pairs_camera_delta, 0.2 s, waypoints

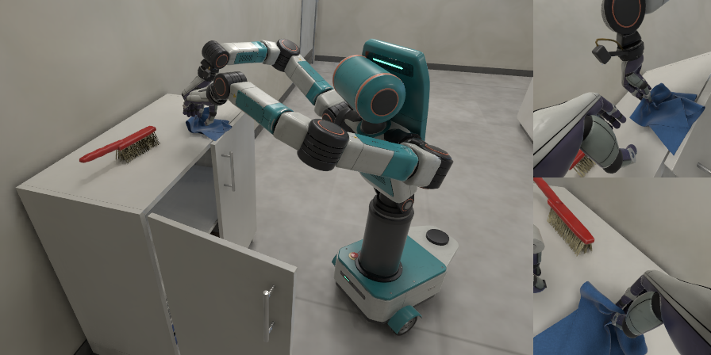R -253 -231 1278, 12 89 43, -97 1 24, 0, tips 17 37 123, 21 53 121, 4 50 120, -12 52 118, -26 54 107. L -210 -195 1141, -25 67 70, 70 63 -35, 41, tips 16 -21 121, 21 -78 123, 4 -76 123, -13 -78 120, -28 -80 106. Camera 1350, 0 -84 -54

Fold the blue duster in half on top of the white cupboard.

R: position x=+15 y=-3 z=-7 rotation rx=-3.2 ry=-2.8 rz=+0.6 thumb thumb_x=+1 thumb_y=+3 thumb_z=-1 index index_x=+0 index_y=-1 index_z=-1 middle middle_x=+0 middle_y=+0 middle_z=+0 ring ring_x=+0 ring_y=+1 ring_z=+0 little little_x=+0 little_y=+0 little_z=+0 | L: position x=-9 y=-14 z=+13 rotation rx=+2.0 ry=-0.8 rz=+2.1 grip=-19 thumb thumb_x=+0 thumb_y=-7 thumb_z=-3 index index_x=+0 index_y=+5 index_z=-1 middle middle_x=+0 middle_y=+2 middle_z=-1 ring ring_x=+0 ring_y=+0 ring_z=+0
